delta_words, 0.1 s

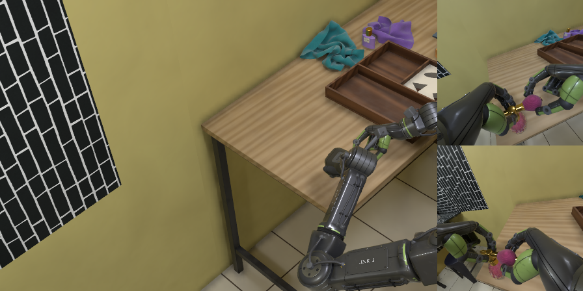R 248 1379 1330, -57 64 -52, -67 0 74, 29, tips 16 26 124, 24 70 126, 7 71 126, -10 43 56, -22 42 51. L 203 1379 1288, 28 93 25, 67 0 -74, 13, tips 16 -36 123, 24 -64 125, 6 -63 124, -10 -43 56, -22 -41 51. Base. Camera 1484, -8 69 72, 99 12 0

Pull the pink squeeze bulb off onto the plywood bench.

R right 4 away 4 tipaway 0 close 15t501523493i498487497m499487496r500500500l501499501 L left 2 near 1 tipaway 0 close 13t504474488i498515495m499513494r500500500l500500500 B500500500
